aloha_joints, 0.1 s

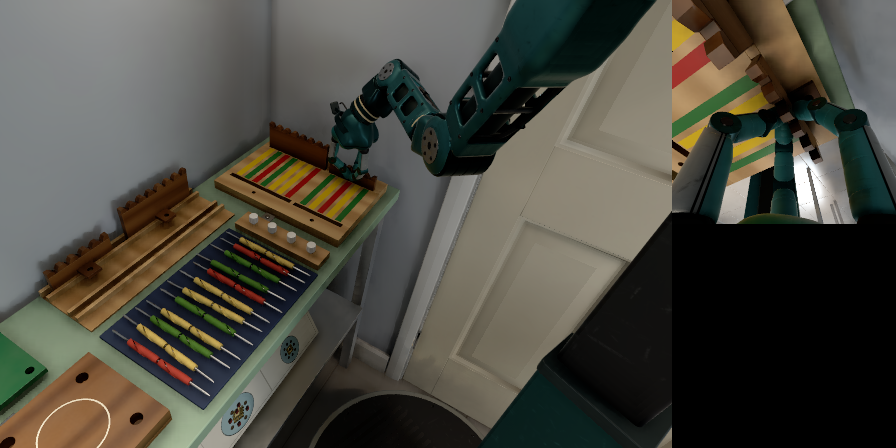R joints 25 20 72 36 -81 100, 498 -130 46, 1 -6 -100, -62 -78 4, 3, tips 0 -6 150, 15 9 152, -5 3 150. Torso joints 763. Base. Camera -108 453 653, 54 -50 -67, -60 -79 10
[0.433, 0.342, 1.252, 0.636, -1.411, 1.750, 0.02, 0.000, -0.006, 0.150, 0.015, 0.009, 0.152, -0.005, 0.003, 0.150, 0.763, 0.000, 0.000, 0.000]

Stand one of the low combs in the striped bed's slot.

[0.433, 0.343, 1.247, 0.637, -1.406, 1.746, 0.13, 0.000, 0.012, 0.137, -0.016, -0.009, 0.129, 0.020, -0.011, 0.128, 0.763, 0.000, 0.000, 0.000]
